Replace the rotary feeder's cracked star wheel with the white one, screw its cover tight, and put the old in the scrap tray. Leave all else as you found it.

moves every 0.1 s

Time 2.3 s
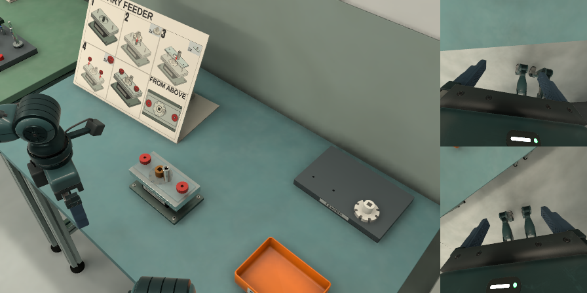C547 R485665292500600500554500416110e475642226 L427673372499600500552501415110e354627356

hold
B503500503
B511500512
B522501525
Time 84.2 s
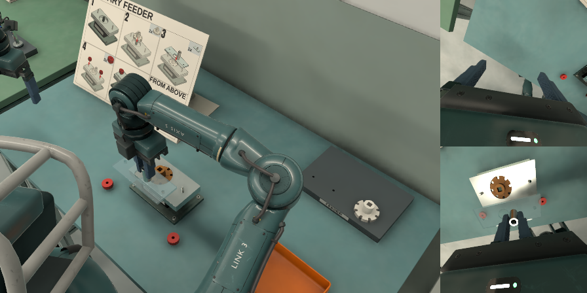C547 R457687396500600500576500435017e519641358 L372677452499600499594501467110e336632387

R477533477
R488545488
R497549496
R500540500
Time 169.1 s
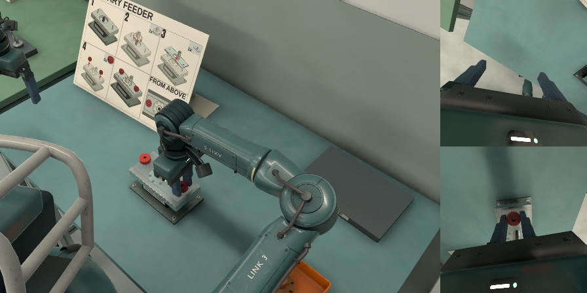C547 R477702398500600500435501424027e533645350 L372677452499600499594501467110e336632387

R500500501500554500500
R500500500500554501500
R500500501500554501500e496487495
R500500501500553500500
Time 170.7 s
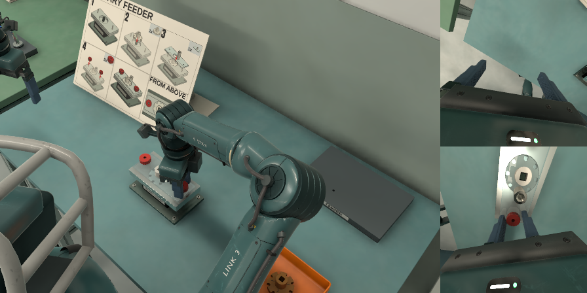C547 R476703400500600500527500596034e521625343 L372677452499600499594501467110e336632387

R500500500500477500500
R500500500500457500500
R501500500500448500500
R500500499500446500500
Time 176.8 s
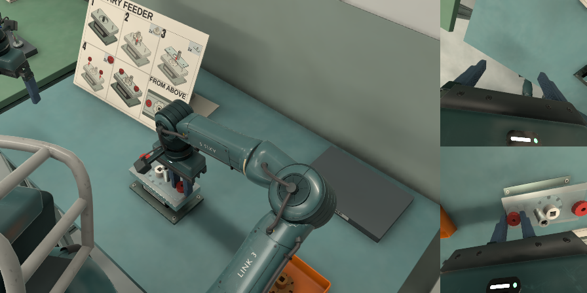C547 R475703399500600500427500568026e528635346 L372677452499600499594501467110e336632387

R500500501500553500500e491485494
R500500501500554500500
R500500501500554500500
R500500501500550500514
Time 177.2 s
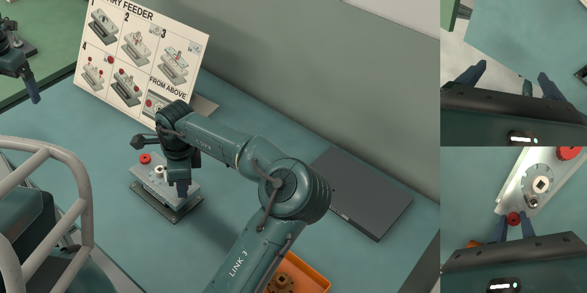C547 R475703400500600500499500600026e524629344 L372677452499600499594501467110e336632387

R500500501500531500507
R500500500500512500500
hold
R500500499500496500500
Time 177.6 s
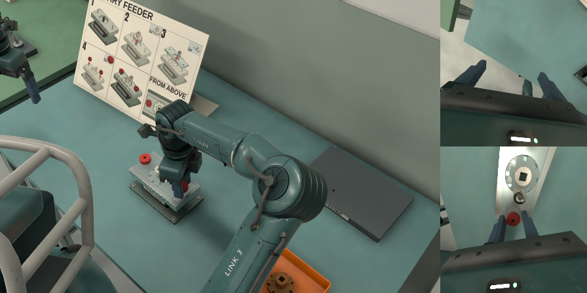C547 R476703400500600500527500596033e522626343 L372677452499600499594501467110e336632387

R500500500500477500500
R500500500500457500500
R500500500500447500500e510512504
R500500500500446500500
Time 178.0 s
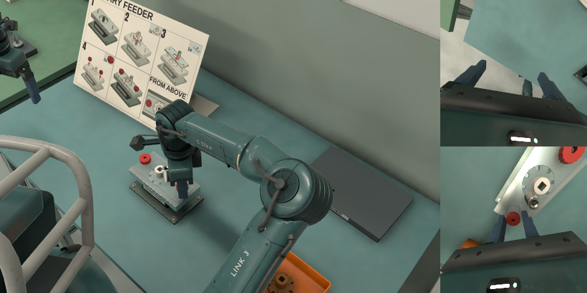C547 R475703400500600500474500597033e526630345 L372677452499600499594501467110e336632387

R500500500500447500500
R500501500500446500500
R500501500500446500500
R500500500500447500500
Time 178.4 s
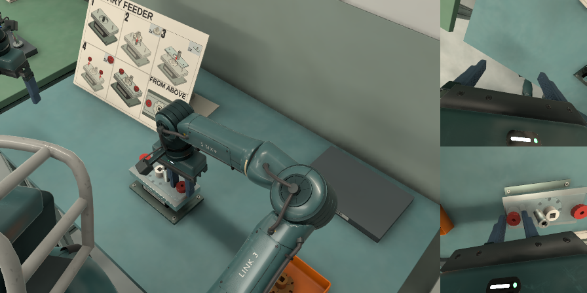C547 R475703399500600500412500547033e530637347 L372677452499600499594501467110e336632387

R500500500500447500500e505510503
R500500500500446500500
R500500500500445500500
R500500500500446500500
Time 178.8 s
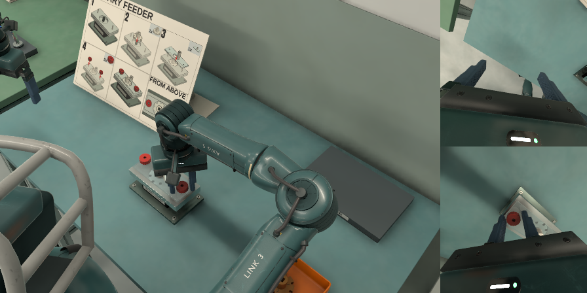C547 R476703398500600500405500469033e532642349 L372677452499600499594501467110e336632387

R500500500500446500500
R500500500500446500500e503509503
R500500500500446500500
R500500500500446500500
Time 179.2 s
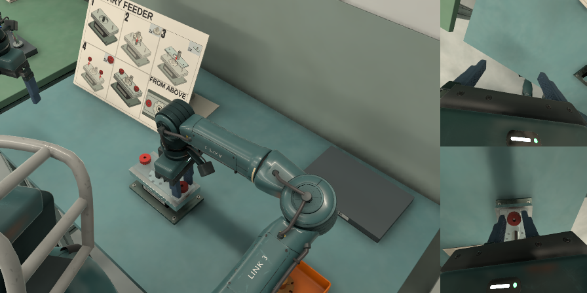C547 R477703398500600500457500410033e533647350 L372677452499600499594501467110e336632387

R500501500500446500500
R500500500500447500500e502508502
R500500500500446500500
R500500500500445500500
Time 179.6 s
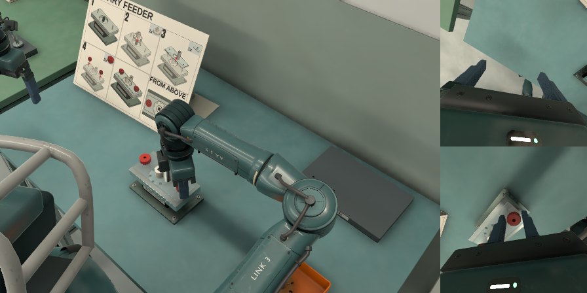C547 R478703399500600500536500407033e535651352 L372677452499600499594501467110e336632387

R500501500500446500500
R500500500500446500500e501507502
R500500500500446500500
R500500500500446500500
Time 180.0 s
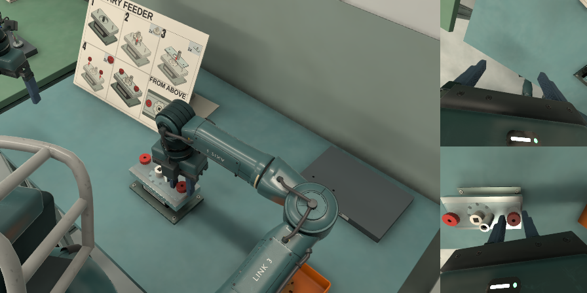C547 R478703400499600500588501453033e535655353 L372677452499600499594501467110e336632387

R500500500500446500500
R500500500500446500500e500505502
R500500500500446499500
R500500500500450500500
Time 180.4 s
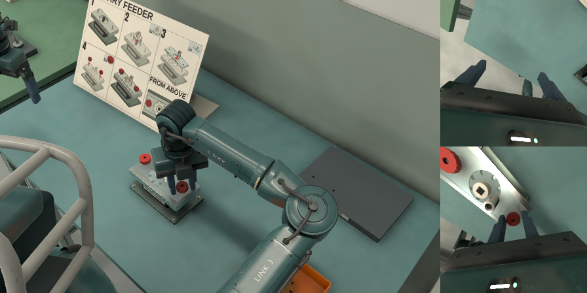C547 R477703400500600500591500542033e535658354 L372677452499600499594501467110e336632387

R500500500500469500500
R500500500
R499500500500498500500
R500500500500500500484
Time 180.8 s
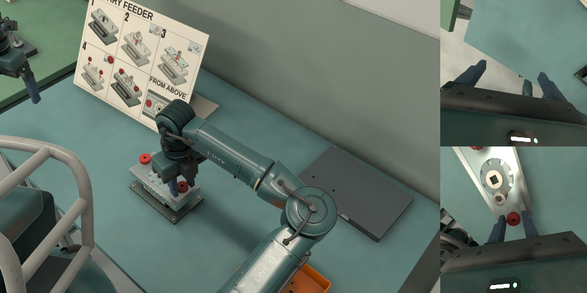C547 R476703401500600500576500565033e535660354 L372677452499600499594501467110e336632387

hold
R500500500
hold
hold
hold
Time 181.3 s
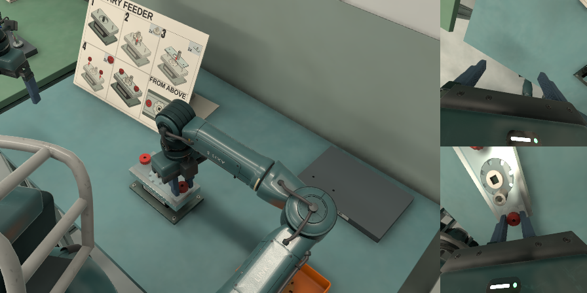C547 R476703400500600500576501565027e535660354 L372677452499600499594501467110e336632387

R500500500500522500500
R500500500500545500500
R500500500500554500500e500490497
R500500500500553500500
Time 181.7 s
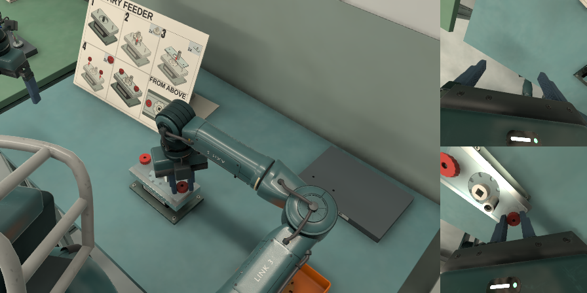C547 R477703400499600500599501517027e535658354 L372677452499600499594501467110e336632387

R500500500500553500500
R500500500500554500500
R500500500500554500500e499491497
R500500500500553500500
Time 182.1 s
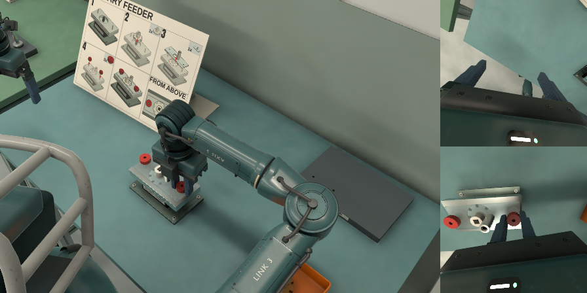C547 R478703399500600500580501440027e535654353 L372677452499600499594501467110e336632387

R500500500500554500500
R500500500500554500500e498489497
R500500500500554500500
R500500500500554500500
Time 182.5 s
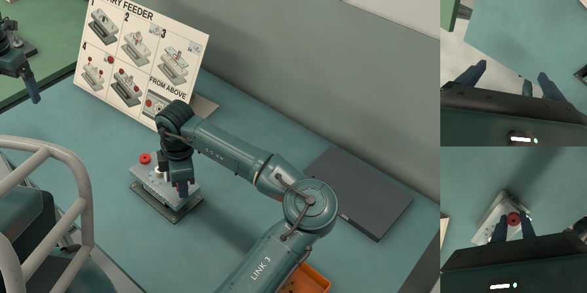C547 R477703398500600501512501401027e534650351 L372677452499600499594501467110e336632387

R500500501500553500500
R500500501500554501500e497489496
R500500501500554501500
R500500501500554500500
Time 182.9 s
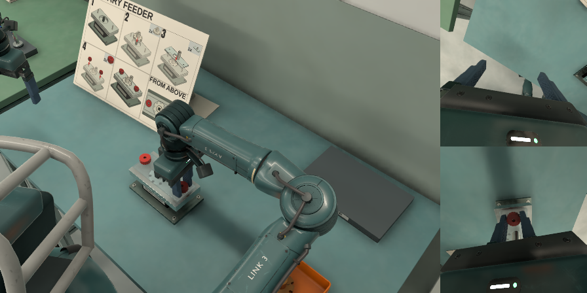C547 R477703398500600501436500423027e533646350 L372677452499600499594501467110e336632387

R500500501500554500500
R500500501500554500500e496487496
R500500501500554500500
R500500501500554500500
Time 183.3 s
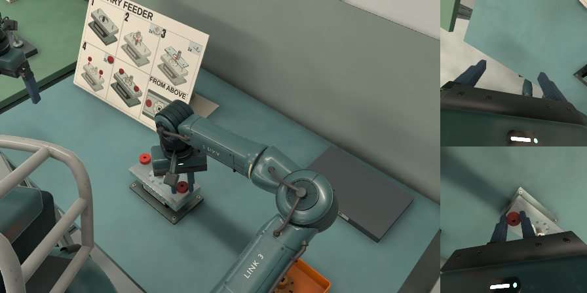C547 R476703398500600500400501492027e531641348 L372677452499600499594501467110e336632387

R500500501500555501500e494487495
R500500501500554501500
R500500501500553500500
R501500501500554500500
